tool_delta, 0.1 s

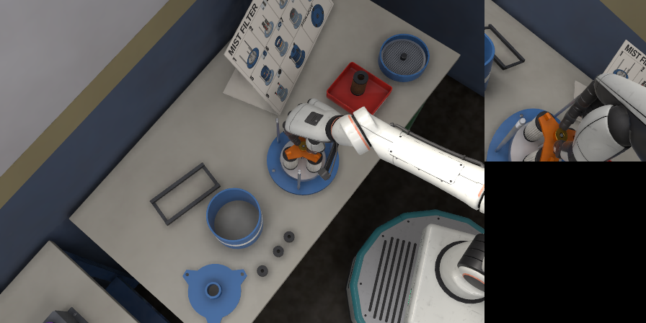R 43 1316 479, 0 100 0, -78 0 62, 7, tips 18 46 176, 22 85 177, 9 64 89, -14 61 79, -31 60 72. Camera 2308, -9 95 31, 100 9 0

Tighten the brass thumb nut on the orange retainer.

R500500500500500504493t515534487i505472489m500500500r500500500l501500500
